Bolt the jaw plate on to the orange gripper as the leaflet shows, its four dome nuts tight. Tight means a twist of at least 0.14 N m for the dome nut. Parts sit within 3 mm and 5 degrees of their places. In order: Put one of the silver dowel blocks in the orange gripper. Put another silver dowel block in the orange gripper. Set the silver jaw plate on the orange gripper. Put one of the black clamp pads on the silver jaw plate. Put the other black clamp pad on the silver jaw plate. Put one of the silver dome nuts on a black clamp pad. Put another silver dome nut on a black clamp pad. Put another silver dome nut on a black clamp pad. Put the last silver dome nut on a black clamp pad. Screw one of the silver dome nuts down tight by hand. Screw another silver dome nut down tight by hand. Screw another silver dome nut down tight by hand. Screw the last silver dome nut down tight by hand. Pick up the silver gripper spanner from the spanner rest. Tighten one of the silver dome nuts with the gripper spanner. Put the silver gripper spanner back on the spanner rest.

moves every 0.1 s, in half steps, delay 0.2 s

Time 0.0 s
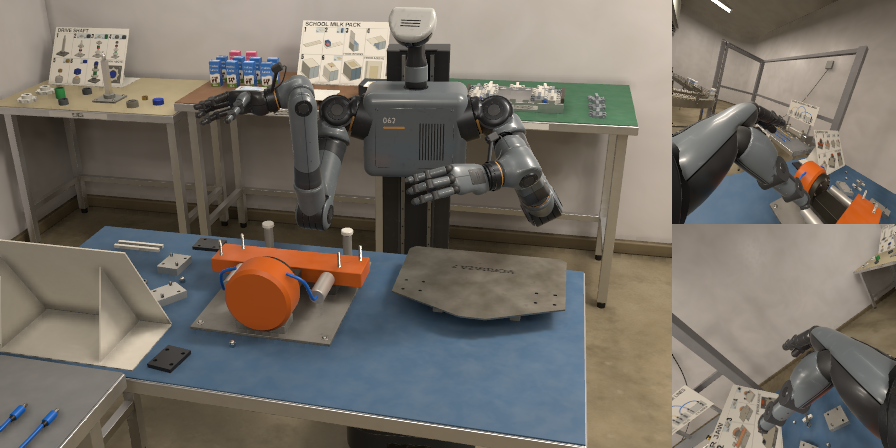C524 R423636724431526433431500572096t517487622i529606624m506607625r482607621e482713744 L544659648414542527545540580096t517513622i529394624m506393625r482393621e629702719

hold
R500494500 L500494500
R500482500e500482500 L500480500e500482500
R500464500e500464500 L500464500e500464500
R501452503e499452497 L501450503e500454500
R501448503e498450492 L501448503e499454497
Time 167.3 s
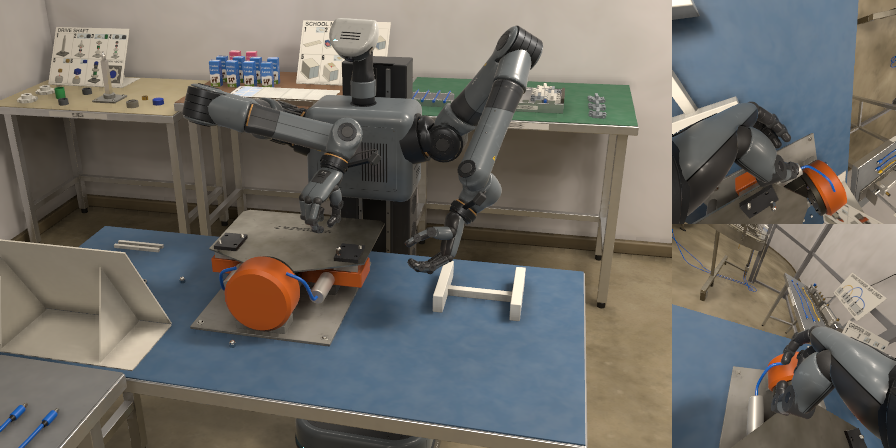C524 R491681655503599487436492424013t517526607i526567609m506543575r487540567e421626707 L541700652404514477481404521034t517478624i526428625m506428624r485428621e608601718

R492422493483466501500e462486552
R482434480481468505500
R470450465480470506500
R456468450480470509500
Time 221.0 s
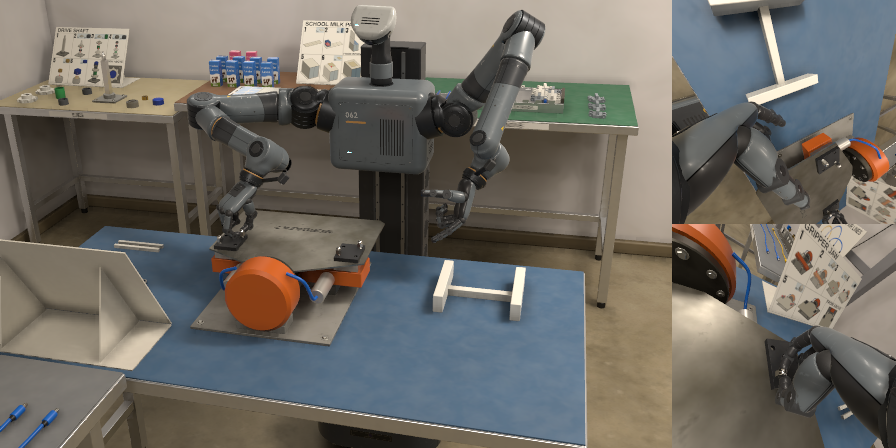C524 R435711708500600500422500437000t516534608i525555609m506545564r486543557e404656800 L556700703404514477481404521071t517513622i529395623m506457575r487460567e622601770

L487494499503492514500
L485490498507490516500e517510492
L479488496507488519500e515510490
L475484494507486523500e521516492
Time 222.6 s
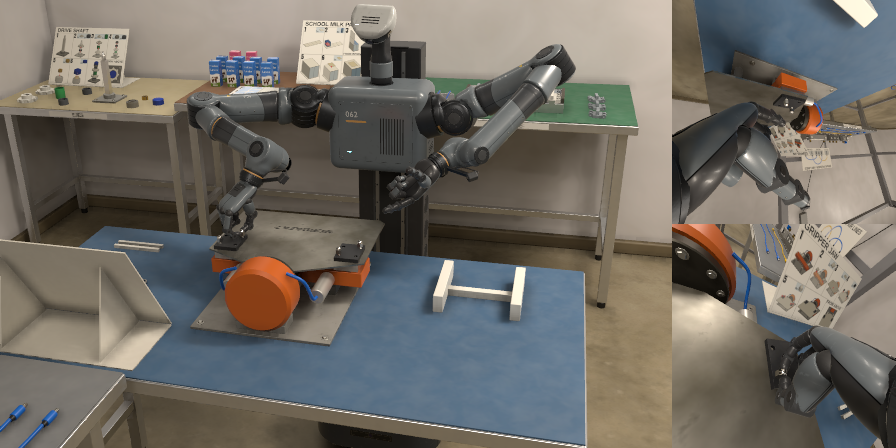C524 R435711708500600500422500437000t516534607i525555609m506545564r486543557e404656800 L534678695438473426556419483071t517513622i529395623m506457575r487460567e641622762

L482468484547486545500
L483470485550488545500
L481476489553490544500e513570478
L480480490555494545500e510576476
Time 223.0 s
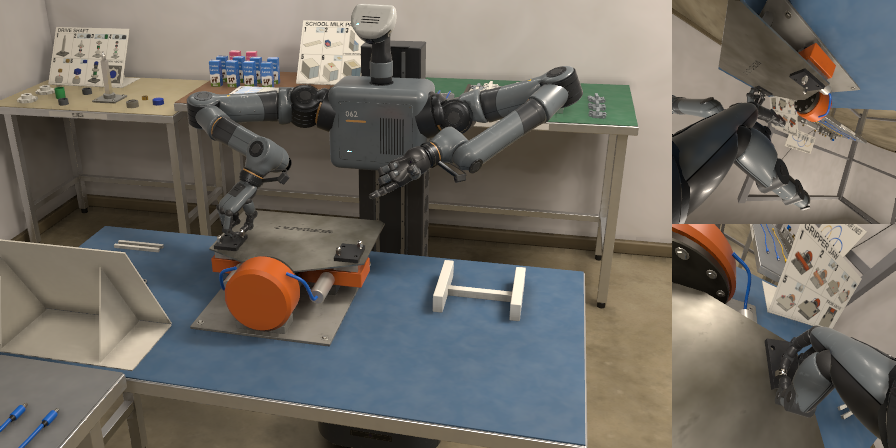C524 R435711708500600500422500437000t516534607i525555609m506545564r486543557e404656800 L530671691456486411580450468071t517513622i529395623m506457575r487460567e647635758

L479482492557498544500e506576475
L478482494557502544500e503574476
L476486497557504544500e494576475
L476486493557502541500e489572472
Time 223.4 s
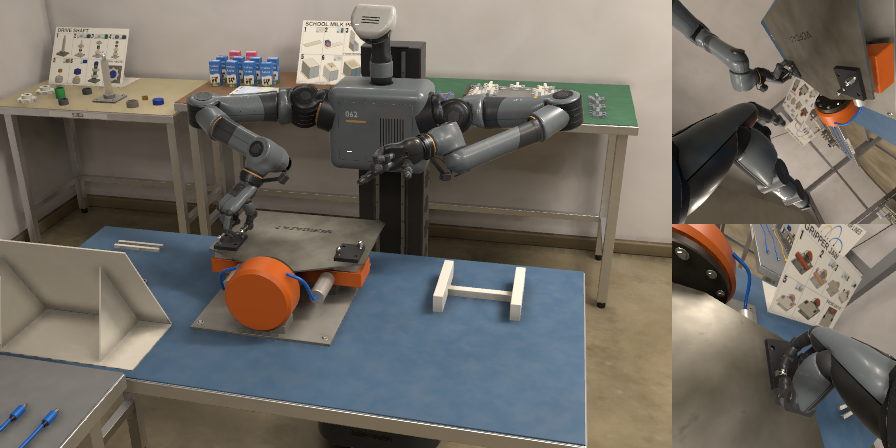C524 R435711708500600500422500437000t516534607i525555609m506545564r486543557e404656800 L525667689460512409591493459071t517513622i529395623m506457575r487460567e649650753

L477488488559500541500e486570473
L476492481562498540500e479562469
L477502472566492538500e471556463
L476516462571482529500e464548455
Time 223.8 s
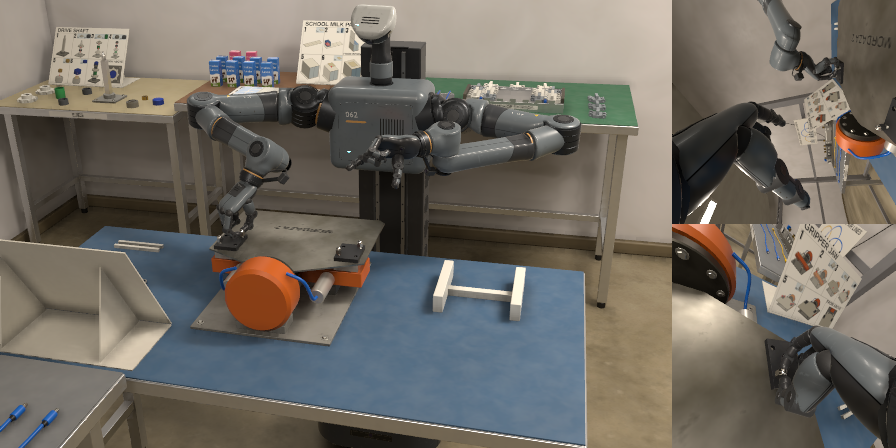C524 R435711708500600500422500437000t516534607i525555609m506545564r486543557e404656800 L519665688452537420586538465071t517513622i529395623m506457575r487460567e647665748

L475530457577474516500e458532446
L477542460577472505500e454518444
L482546472568470497500e454508449
L490546482557470490500
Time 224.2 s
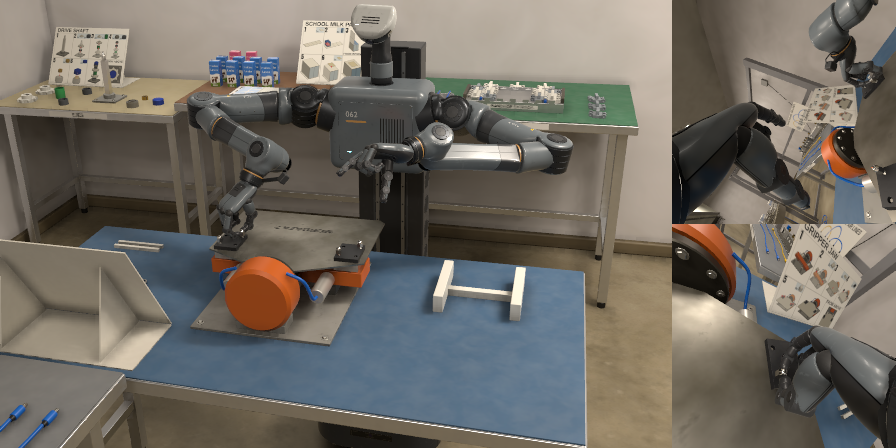C524 R435711708500600500422500437000t516534607i525555609m506545564r486543557e404656800 L513671681453567442580560505071t517513622i529395623m506457575r487460567e639674738

L495542490550472486500
L497538498547474484500
L497534505541476483500
L499530509535480481500e466480468
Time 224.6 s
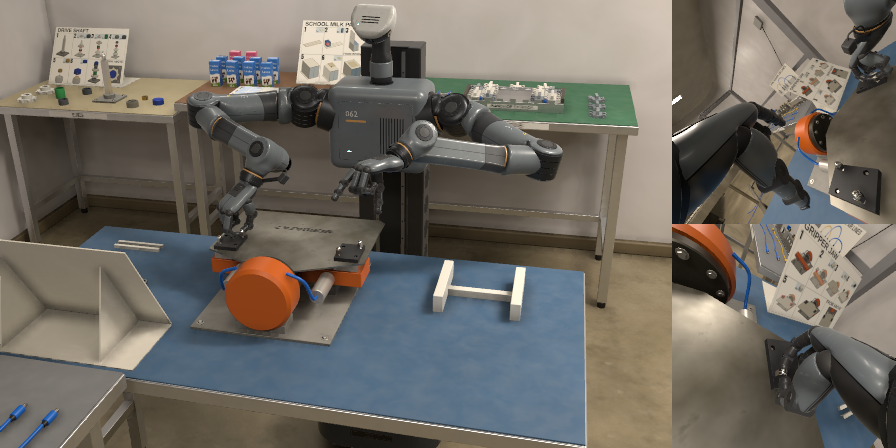C524 R435711708500600500422500437000t516533607i525555609m506545564r486543557e404656800 L510681679470589467579543544071t517513622i529395623m506457575r487460567e630675728

L502524513530482481500e468478471
L505518515525484482500e472480476
L505516515520486482500e473484479
L506514513517488484500e480482483
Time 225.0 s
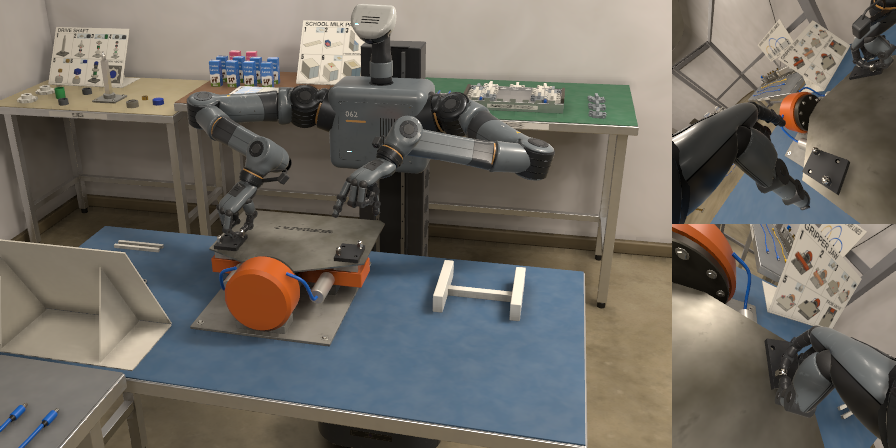C524 R435711708500600500422500437000t516533607i525555609m506545564r486543557e404656800 L510688683486598488575519564071t517513622i529395623m506457575r487460567e622671722

L505508510512490488500e482486487
L508506507510492492500
L505504503507496492500
L503502502
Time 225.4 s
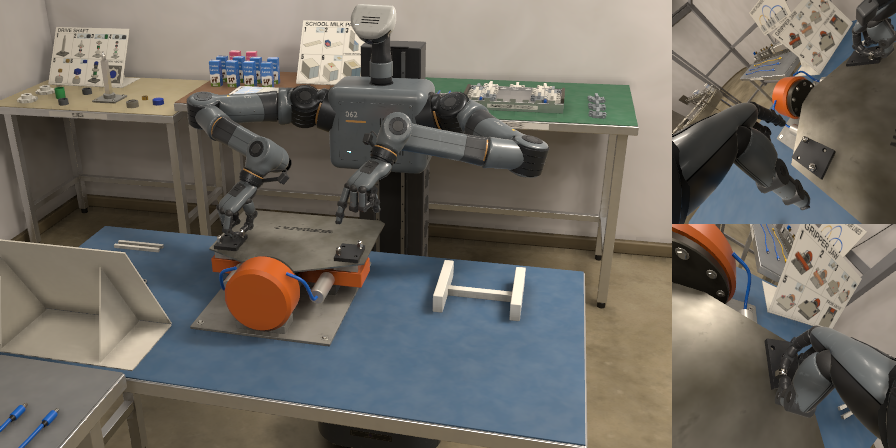C524 R435711708500600500422500437000t516533607i525555609m506545564r486543557e404656800 L512690686498600497570504571071t517513622i529395623m506457575r487460567e618668718

hold
hold
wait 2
L504502498
L507502497
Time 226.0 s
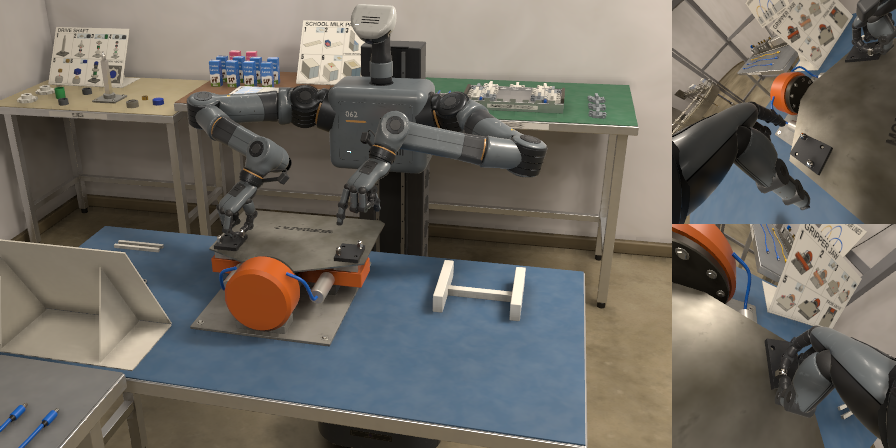C524 R435711708500600500422500437000t516533607i525555609m506545564r486543557e404656800 L512691686500600500570500572071t517513622i529395623m506457575r487460567e616667717

hold
hold
hold
hold
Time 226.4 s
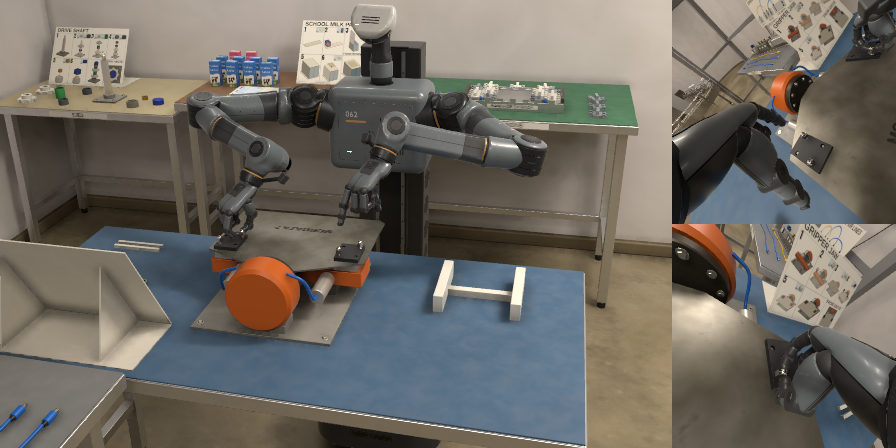C524 R435711708500600500422500437000t516533607i525555609m506545564r486543557e404656800 L512691686500600500570500572071t517513622i529395623m506457575r487460567e617667717

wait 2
Rt503504498i500497498 L502524501502492501500t500489502i499509502
Rt501501500i500499500 L502550504502484501500t500484501i499514501
Rt500499500i500501500 L504562505500474500500t500483496i498515498
R507490492500498500500t500498500i500501500 L504560505500470500500t500487491i499512493
R509478494500492500500t501498499i500502499 L502548504500474500500t500487485i499512486
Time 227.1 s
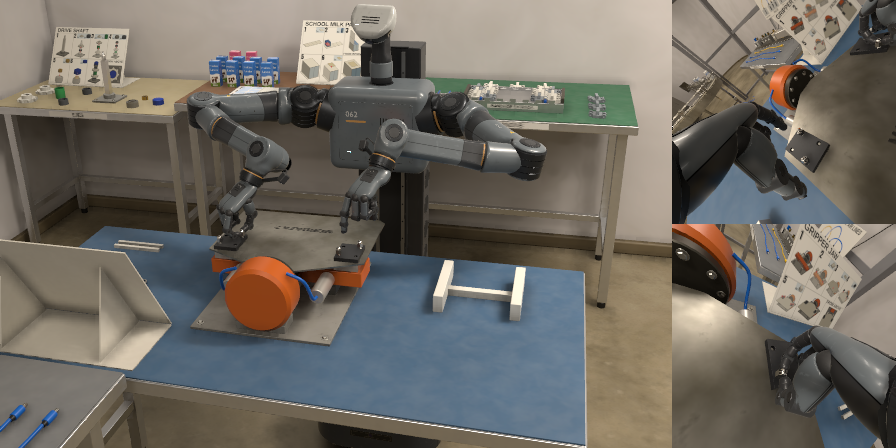C524 R435710708500600500422500437001t515533608i525555609m506545564r486543557e404656800 L512698687500600500564500577053t517500623i528407625m506457575r487460567e617670718

R509466494500486500500t501498499i500502499 L502534504500474500500t500489489i499511487
R510472492500484500500t502496500i501507500m500499503r500499502 L501518503500450500500t500489494i499510492
R510488492500478500500t501499500m500500506r500499505 L499506502500424500500t500490498i499510497e440514475
R505498496501450498500m500500506r500499505 L496500500500410500500t500489499i499511499e421506468
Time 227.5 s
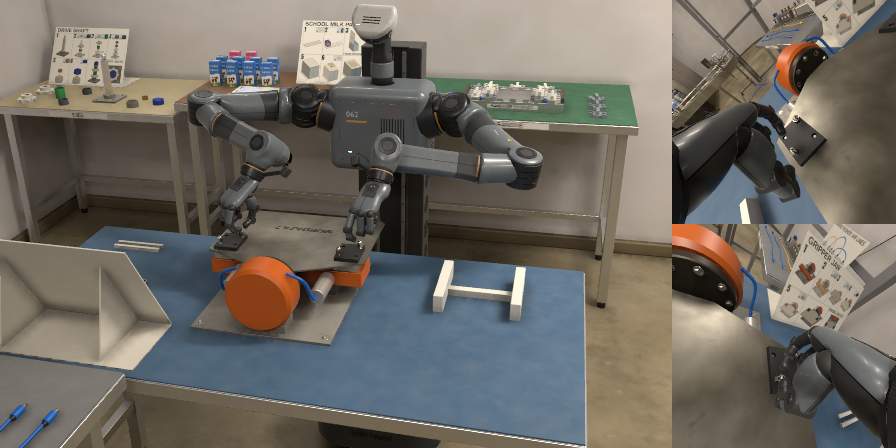C524 R437705706500600500427500432005t516530607i525558608m506545564r486543557e404654800 L513707688500600501544499590028t517484609i527423610m506457575r487460567e615676718

R500502500501418498500m500500506r500499505 L496498500500406500500t501499499i500501499e419474465
R499500502499404497500m500500505r500499505 L496498502500406500500t501495498i500504498m500500498r500500498e421440464
R501498503500400496500r500499504 L499496502501408498500t500503500i500504500m500499500r500500501e429398466
R500498500500406496500t501500500m500500502 L503498499501412498500t500499500i500504501m500500501r500500501e431378475
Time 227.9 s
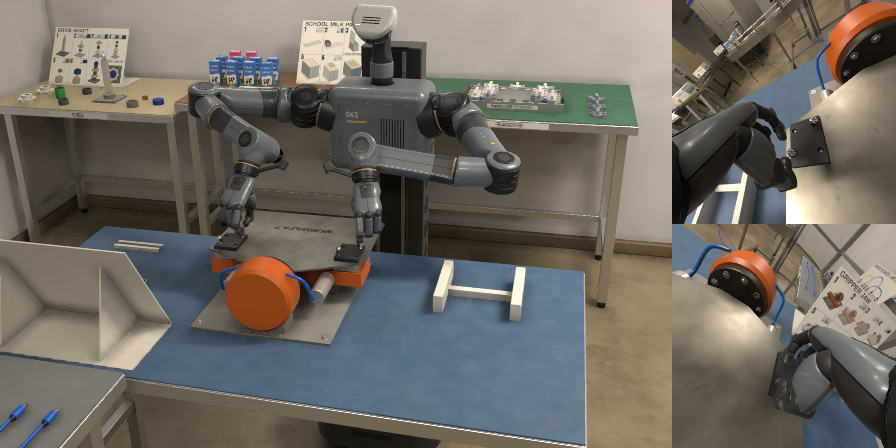C524 R438705705499600501463500407008t517529607i525564609m506544572r487541563e404650807 L513707688499600501480499598015t517475607i526432608m506457575r487460567e600676712

R499498497499412497500e502484513 L504496498501416498500t500498501i500502501m500500501r500500501e435388488
R498500499499414497500 L503496499500440500500e454428498
R500500500499414497500m500500501 L500496500500472500500t500499499i500503499
R503496499500414496500 Lt500501500i500500501
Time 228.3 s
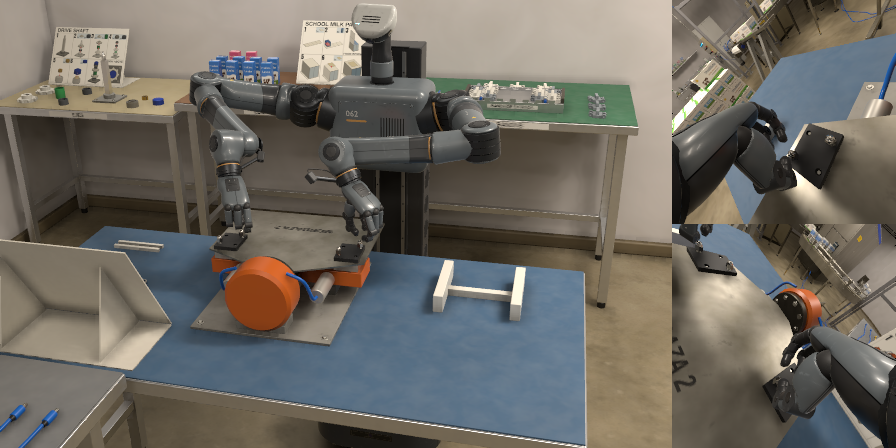C524 R438705706499600501530501405008t517529607i525564609m506544574r487541566e405645814 L513707688500600500426500568011t518473608i526436609m506456575r487460567e586654707

R503496499502408497500r500500501 Lt500499500i500501500
R503498499502400497500 Lt500494499i500505498m500500497r500500497
R500500500502398497500 Lt499498500i500499500m500499500r500500499
R500500500501398498500 Lm500500501r500500501
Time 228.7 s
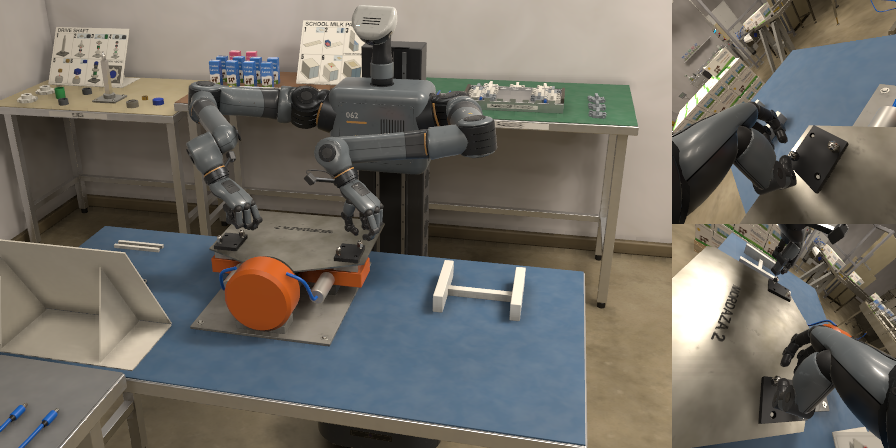C524 R438705705499600500582500443008t518529607i525564609m506544575r487541567e404649806 L513707688500600500422500563009t518472607i525437609m506456575r487460567e583650708

R500498500503398499500e525528405 Lt500502501
R502498501503410499500 Lr500500501
R503498499503448499500
hold
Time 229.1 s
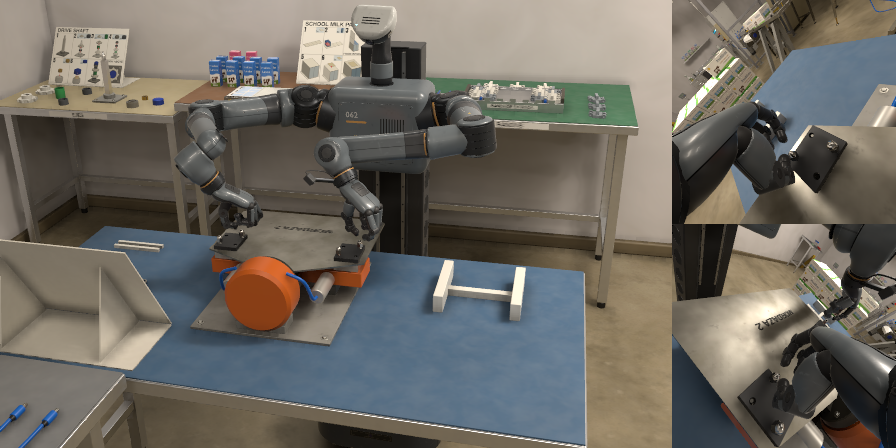C524 R438705705500600499599500513008t518529607i525564609m506544575r487541567e407657788 L513707688500600500422500563008t517471608i525436609m506456575r487460567e583650707

hold
R498500503
hold
hold
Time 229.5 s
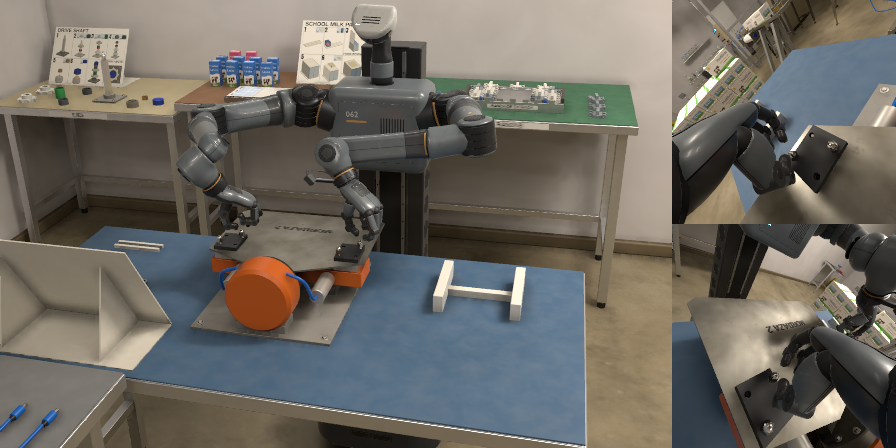C524 R438705705500600500596500528008t518529607i525564609m506544575r487541567e410659782 L513707688500600500422500563008t517471608i525436609m506456575r487460567e583650707

hold
hold
L499500502
L498500503
hold
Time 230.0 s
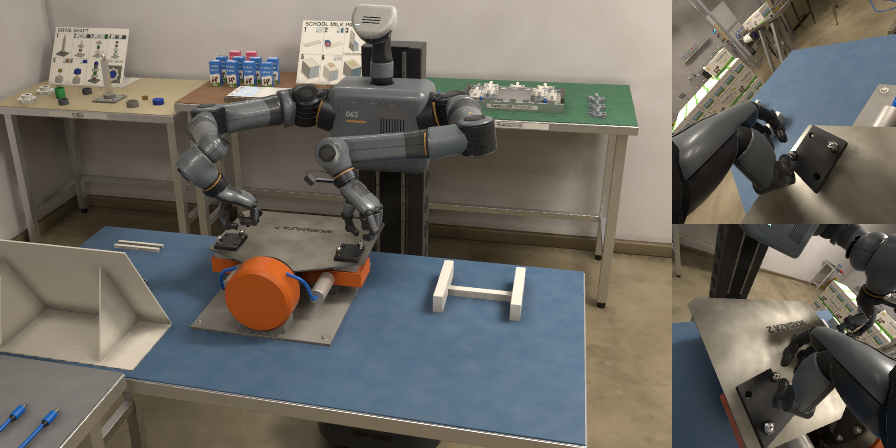C524 R438705705500600500596500527008t518529607i525564609m506544575r487541567e410659782 L513707688500600500422500563008t517471608i525436609m506456575r487460567e583650707

hold
R501512503 L500514500e497492501
R502522504 L500526500e495484501
R500526504 L500530500e495484501
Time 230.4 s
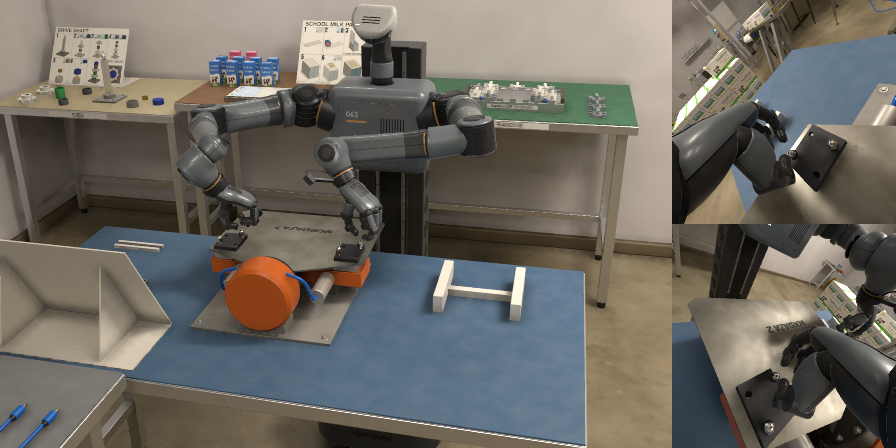C524 R438705705500600500596500527008t518529607i525564609m506544575r487541567e410659782 L513707688500600500422500563008t517471608i525436609m506456575r487460567e583650707

R501522503 L500524500e490490501
L500514500
R502504501
hold
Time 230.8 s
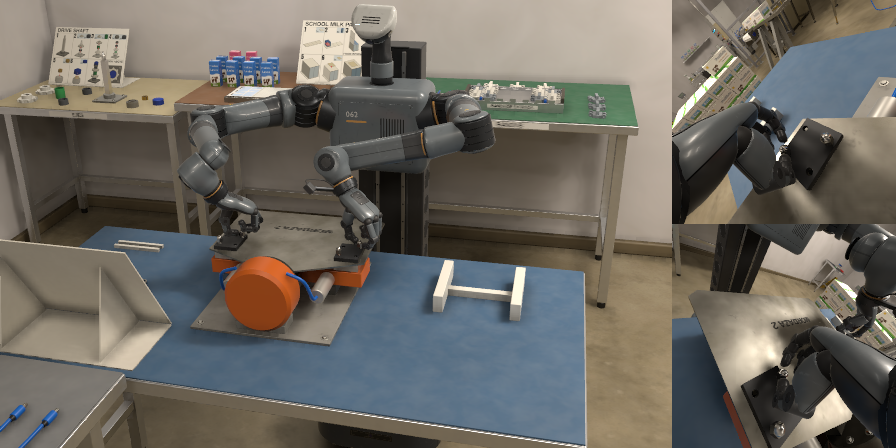C524 R438710706500600500596500527008t518529607i525564609m506544575r487541567e409660783 L513713688500600500422500563008t517471608i525436609m506456575r487460567e582647708

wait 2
R500502500t500504500i500495500 L502504501t500495500i500505500e497494501
R500504500 L503506499e499486502
R500504500i500495500 Lt500495500i500505500
R502502501t500498500i500495500 Lt500502500i500505500
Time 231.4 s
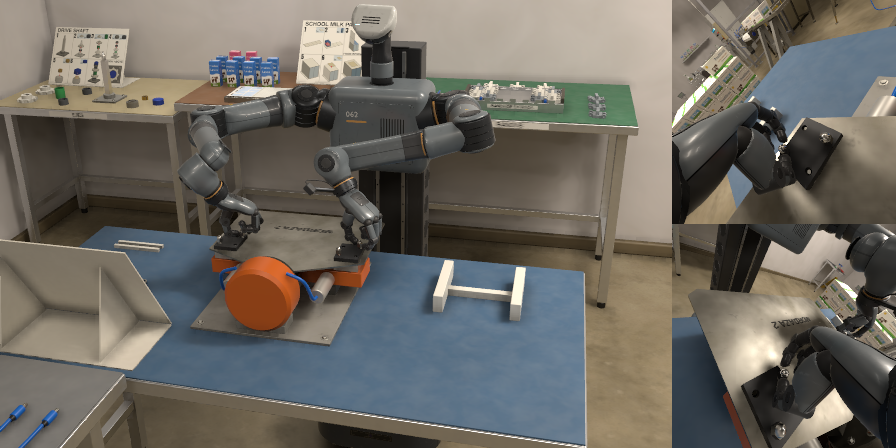C524 R438710706500600500596500527007t518530607i525563609m506544575r487541567e409661783 L513713688500600500422500563007t517470608i525437609m506456575r487460567e581647708

Ri500495500 Li499505500
R502500501500508500500i500497500 L501500498500508500500t500500499i500501499
R498502499499546502500t500504498i500498498m500500499r500500499 L498500499500546500500t501494497i500503497m500500497r500500498e527478505
R497502498499588502500t501509497i500496496m500500497r500500497 L498500499500588500500t501493497r500500497
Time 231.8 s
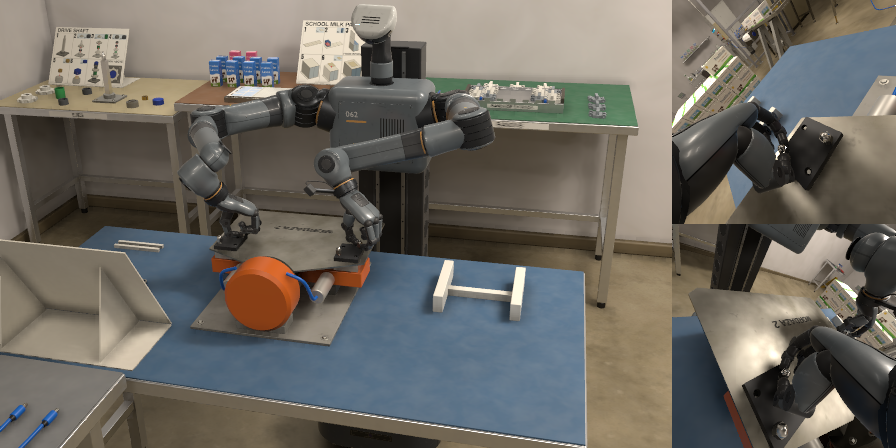C524 R438711706500600500596500527004t517529608i525556609m506544575r487541567e409661783 L513714688500600500422500563004t517470608i525443609m506456575r487460567e581646708

R496500502499608502500t501511496i499493495e472464596 L501498498498608499500t501495498m500500497r500500497
R497498501499612502500m500500497r500500497 L501498498498612499500t501495498i500503498m500500497r500500497
R499500502499606502500t502510497i499492496m500500497r500500497 L501498498500604500500t501495498i500505498m500500497r500500497
R499500502497598501500t503509497m500500497r500500497 L501498498499598502500t501494497i500506497m500500497r500500497
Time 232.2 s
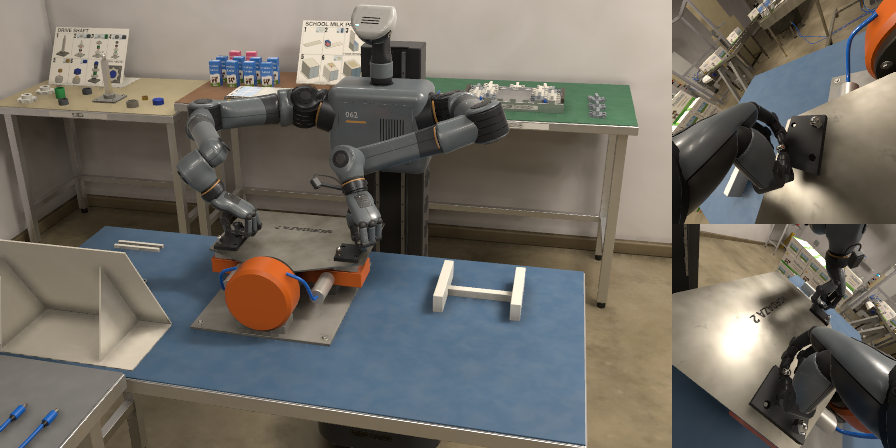C524 R437711706499600500597501475001t516532607i525555608m506544573r487541565e405657796 L513714687500600500465500594002t517468607i525443608m506456572r487460564e592642710

R499498502497592501500m500500497r500500497 L500498500499592502500t501493497m500500497r500500497
R499498502499586502500i499492496m500500497r500500497 L500498500499586502500t501492497i499507496m500500497r500500497
R501500503499582502500 L500498500500582500500m500500497
R501498503496580502500t504509496m500500497r500501497 L500498500500580500500t502491497i499509496m500500497r500499498e533484522
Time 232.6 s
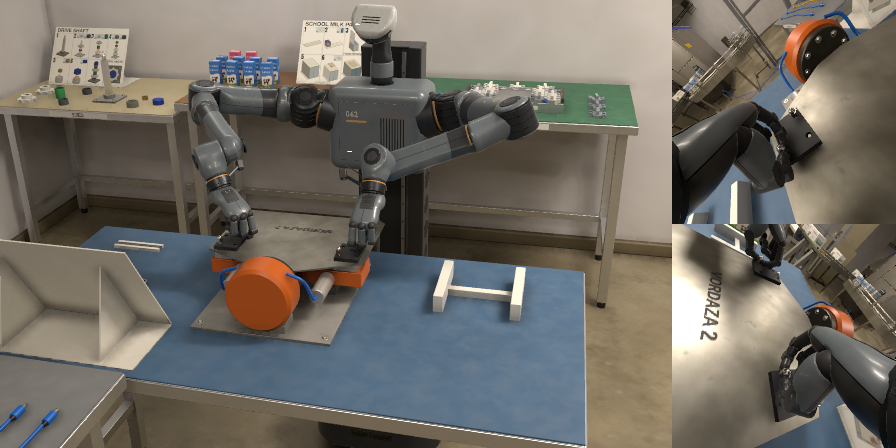C524 R436711706500600501555501417000t515533607i525555608m506544569r487541561e404649811 L512714687501600500536500593001t517467607i525443608m506456568r487460560e610642715

R502498504496580502500 L500498500502580501500
R503498502496580502500m500500497 L500498500502580501500m500499498r500499499
R503498502496574502500m500501498r500501499 L501498498502574501500i499510495r500499499
R503496502498570503500 L501498498499568502500
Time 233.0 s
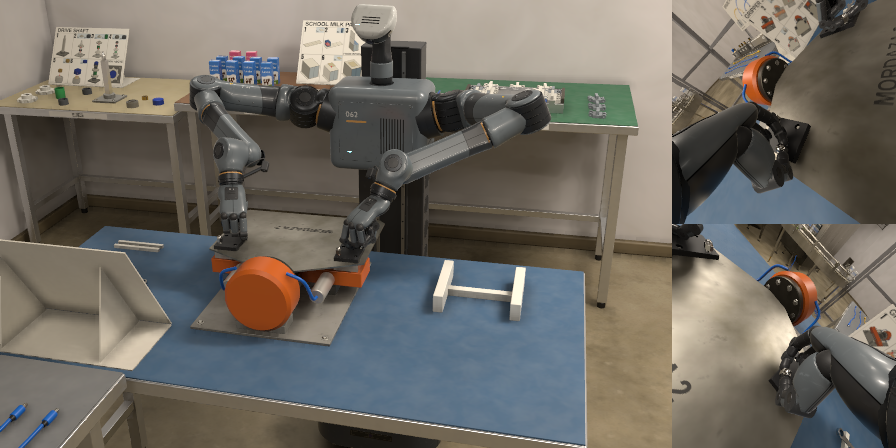C524 R436711706500600501499501400000t515533607i525555608m506544566r487542557e404648814 L512714687501600500583499556000t516466607i525443609m506456565r487459558e617639719

R504496500499568502500 L498500499499566502500
R504496500499572502500 L500500500500572500500e487556478
R504496500501584503500 L500500500501584498500e478580470
R504496500501594503500e515540413 L502500501503594499500
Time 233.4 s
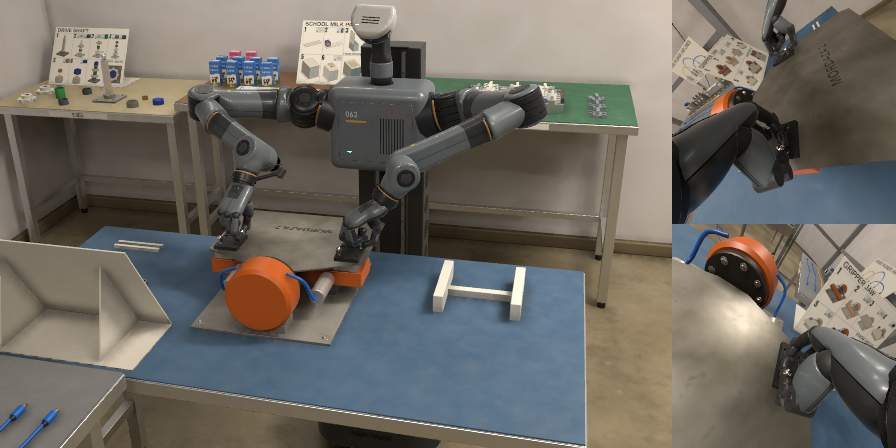C524 R436711707501600500449500414001t516533607i525555609m506545564r486543557e404654808 L511714687500600499600500508000t516466607i525444609m506455563r487458557e614636718

R506496501500602504500 L501500503503602499500
R506496501501596505500e530514404 L501498503503596499500
R505494499501556505500 L501498503503558499500
R505494499501520503500
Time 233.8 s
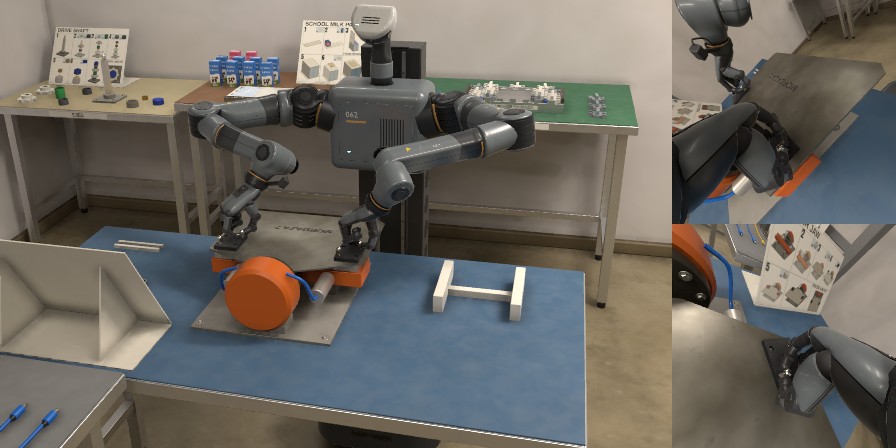C524 R436711708501600499406501465001t516533607i525555609m506545564r486543556e406663792 L511714687500600499583499444000t516466607i525444609m506455563r487458557e606650712

L502498501500504500500
Lt503493497i500507496r500499499
Lt503496498i500504497
Li500504498r500499500
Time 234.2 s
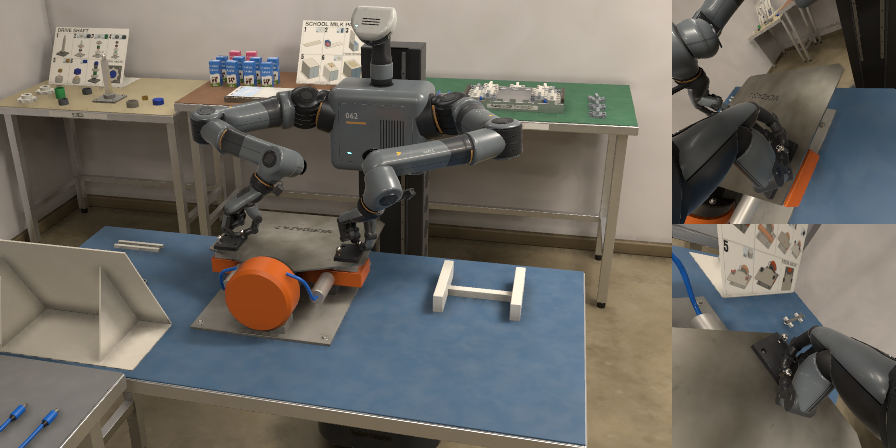C524 R436712708500600500401500490001t516533607i525556609m506545564r486543556e409662785 L511714688500600500566500425000t516466608i525444609m506455563r487458557e600653710

Lt502496498
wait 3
L504500500
hold
hold
R500492500 L503496499
R495490501t502504499i500496498e498480503 L502494501t501498499i500502499
R495490501t500500499i500501500 Lt500501500i500500499
R496492502499494502500t500500499 L502496501500492500500i500499500
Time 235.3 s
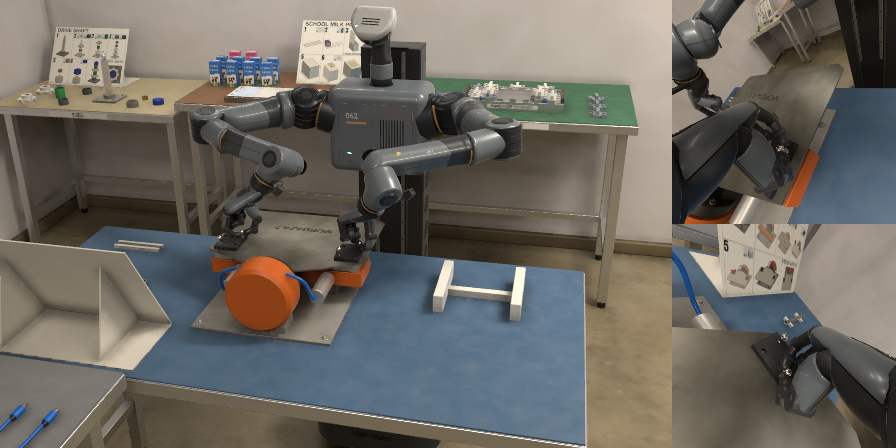C524 R436711708500600500401500490001t516533607i525555609m506545564r486543556e409662785 L511714687500600500565500424002t517467608i525443609m506455563r486457556e600653710

R496496500500466500500t500499499i500502500e487478529 L503498499500454500500t500502500i500499499
R497498498501438498500t500499500i500502500 L501498498500414500500t500503500i500498500
R498498499501430498500t500497500i500504500 L504498498500400500500t500504500i500496500
R497500501501432498500t501496500i500506500m500499505r500499504 L501498498499406502500t500502500i500496500e555450533
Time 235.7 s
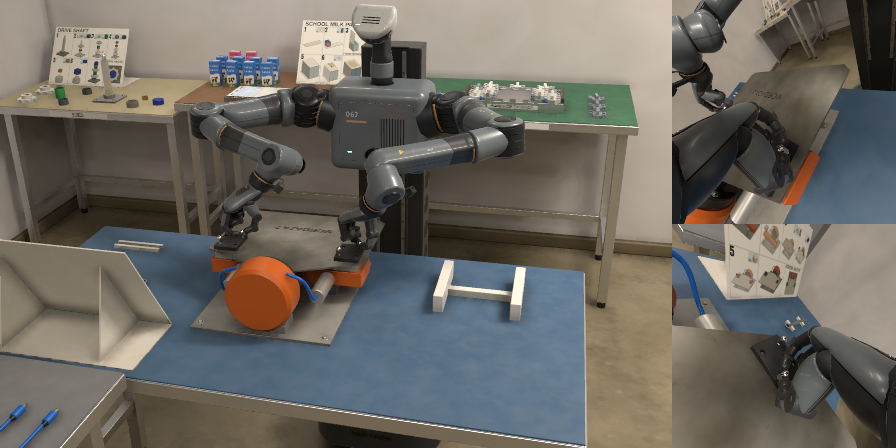C524 R436711708500600500402500479004t515530607i525557609m506545564r486543556e408658787 L511713687500600500575500434004t516468608i525441609m506455563r486457556e603651711

R497502498499436497500t502497500m500498507r500498506 L499500497499412502500t500501500i500497499e538442530
R498502496499442497500t501501500m500499507r500498508 L501500498499422502500
R500502496499446497500t501503500m500500506 L502498501501428503500i500499500m500501505r500502504e516466519
R502500497501448498500r500500504 L503498502501428503500t501500500m500500506r500503506
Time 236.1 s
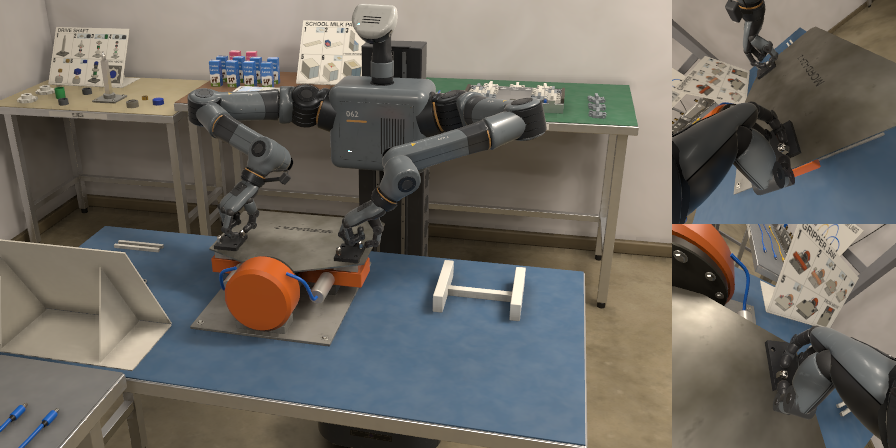C524 R435710707500600500424500435010t516526608i525562609m506544568r487541560e405653800 L512713687501600500600499498009t516471608i525437609m506455563r486457556e615642717

R501500498501446498500m500500503 L501498503499426502500m500500506r500502507
R501500498499442497500 L502500501499422502500m500500506r500501506
R499502497499436497500 L500500500499412502500m500501505e488518486
R499502497499428497500 L500500500499400502500r500500502
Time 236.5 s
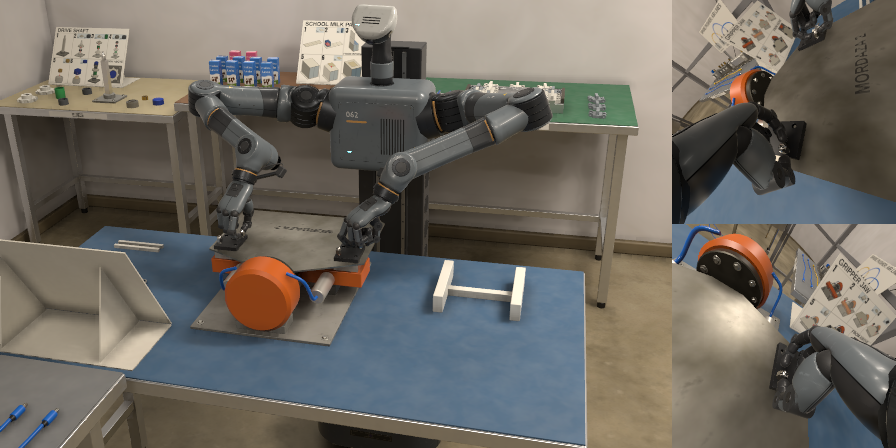C524 R435710707499600501455500411008t517529608i525563609m506544574r487540566e404649809 L512713687501600501587499550009t517472608i526436609m506456569r487460562e617639719

R501500498499422497500 L500500500499392502500m500500502r500500501
R502500497499422497500 L502500501500390500500e420508463
R502500497501422498500 L502500501500392500500
R504500498501420498500 L501498503500390500500e401504470
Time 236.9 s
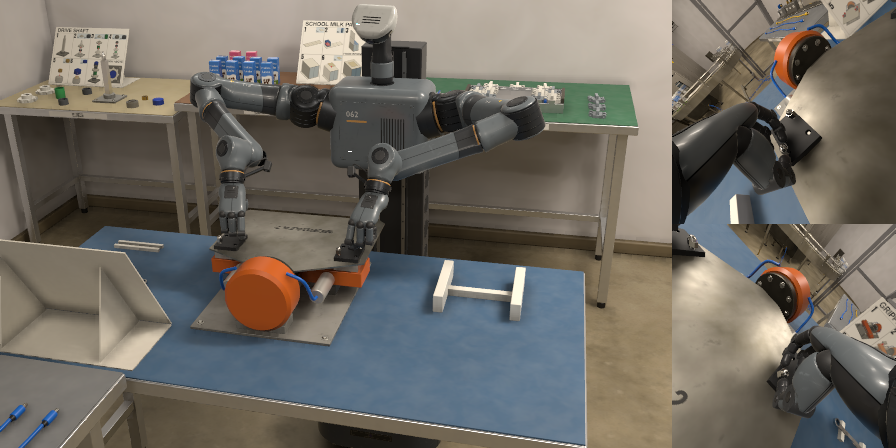C524 R436710706499600500506500400008t517529608i525563609m506544575r487540566e405645814 L513713687499600501534500594009t517471608i526436609m506456574r487460566e611643715

R505500499501418498500 L501500505501388498500
R505498499501418498500 L500500504502388497500e395484488
R506498501502418497500 L499502506502408497500e414462499
R506498501502416497500 L500498504501452498500
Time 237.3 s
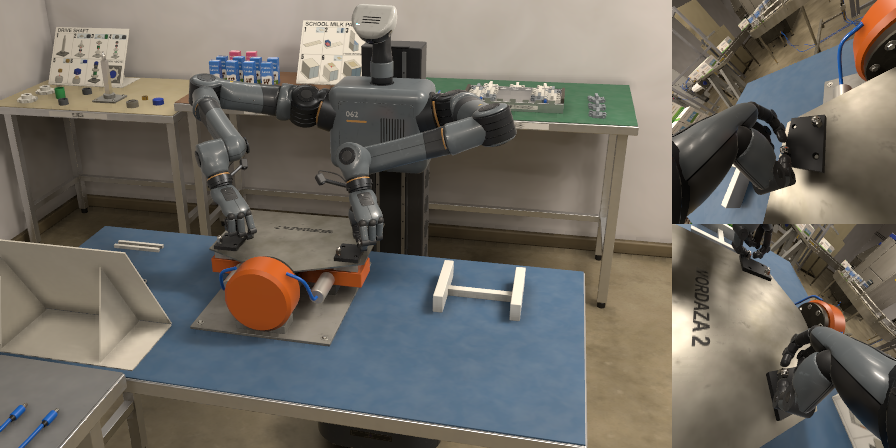C524 R436710705499600500560500420008t517529608i525563609m506544575r487540566e405646810 L513713687498600500455500589009t517471608i526436609m506456575r487460566e592644709

R505500503501418498500 L501498503501486498500
R508500502503418499500
R505500503503418499500
R502500504503418499500
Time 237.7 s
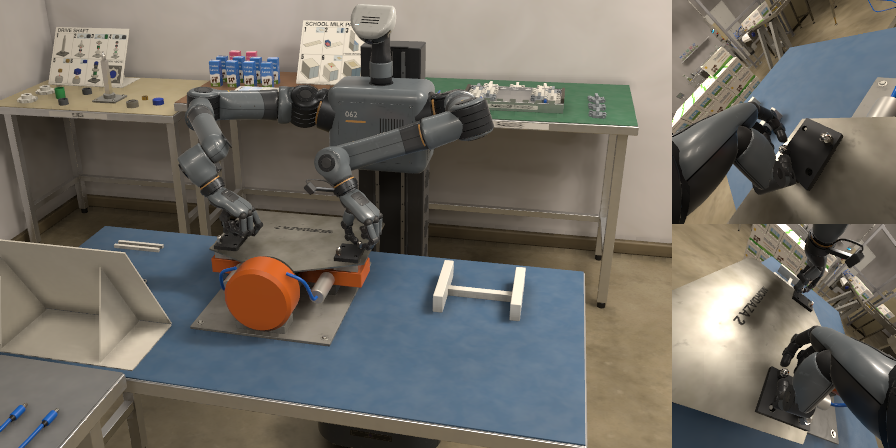C524 R437710706500600499595499467008t517529608i525563609m506544575r487540566e405652798 L513713688500600499422500563009t517472608i526436609m506456575r487460566e580640709

R501500503502432501500e520512440
R502500501503464502500
L502500501
hold
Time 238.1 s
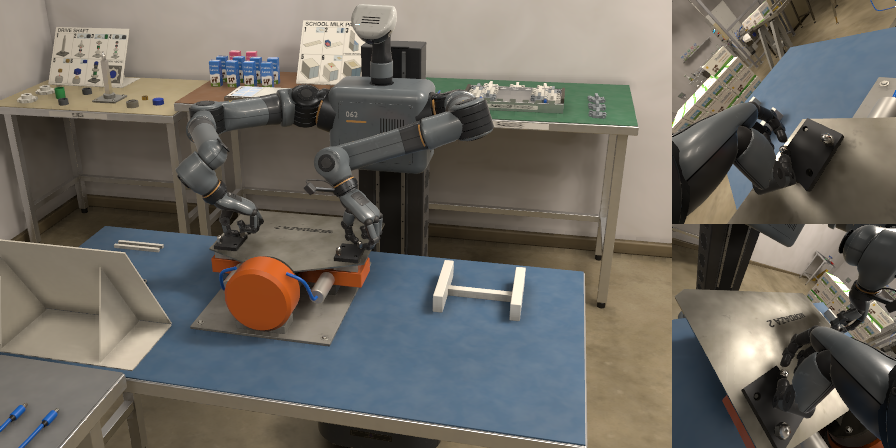C524 R438710706501600499597499523008t517529608i525563609m506544575r487540566e409658784 L513713688500600500422500563009t517472608i526436609m506456575r487460566e580640709

hold
R499500502
hold
hold
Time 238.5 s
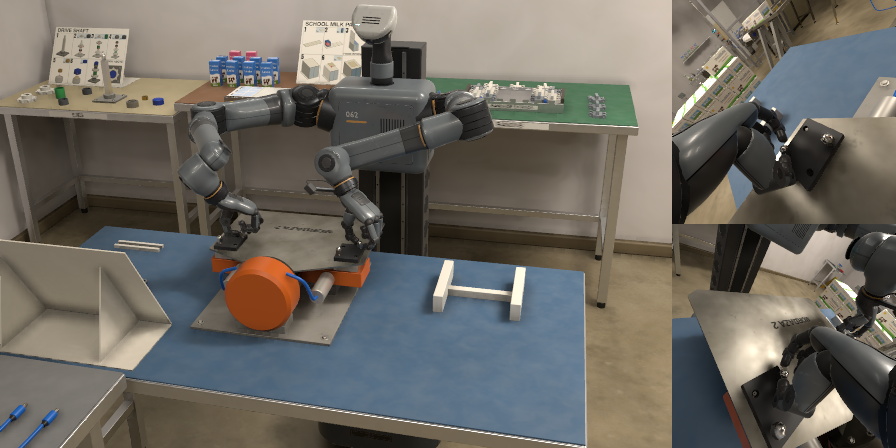C524 R438710706500600500596500527008t517529608i525563609m506544575r487540566e409658782 L513713688500600500422500563009t517472608i526436609m506456575r487460566e580640709

hold
hold
hold
L498500499
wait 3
